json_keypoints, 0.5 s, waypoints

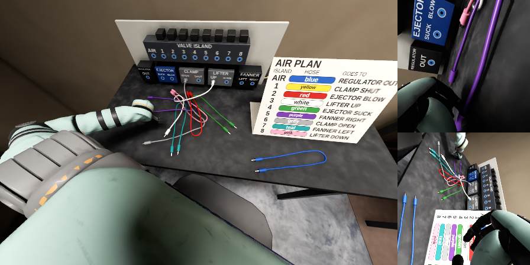R 362 -271 292, 34 -9 -94, 25 97 0, 13, tips 14 22 90, 14 58 91, 5 36 62. L 321 512 -1, -15 45 -88, -86 -49 -10, 2, tips 14 -28 89, 15 -48 91, 5 -37 53. Base. Head 30 56. Camera 97 35 537, 41 28 -87, 50 -87 -5
{"right": {"points": [321.8, -260.9, 404.4, 357.9, -287.2, 291.8, 366.1, -255.2, 291.8], "thumb": [13.8, 21.5, 90.2], "index": [14.1, 57.8, 91.4], "middle": [5.1, 36.5, 62.4]}, "left": {"points": [339.4, 458.2, 104.9, 311.7, 506.8, -1.8, 330.7, 517.6, 0.4], "thumb": [13.8, -28.1, 88.7], "index": [15.5, -47.8, 90.7], "middle": [5.4, -37.5, 52.9]}, "base": [0.0, 0.0, 0.000], "head": [0.522, 0.977]}

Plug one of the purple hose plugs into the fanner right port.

{"right": {"points": [322.4, -260.2, 404.4, 358.5, -286.4, 291.8, 366.7, -254.6, 291.8], "thumb": [14.1, 22.0, 89.7], "index": [13.7, 57.7, 91.5], "middle": [5.5, 36.4, 62.0]}, "left": {"points": [339.5, 461.5, 108.9, 311.0, 510.8, 2.7, 328.3, 520.6, 4.5], "thumb": [15.4, -34.0, 86.9], "index": [16.4, -41.9, 88.1], "middle": [5.4, -38.5, 51.8]}}
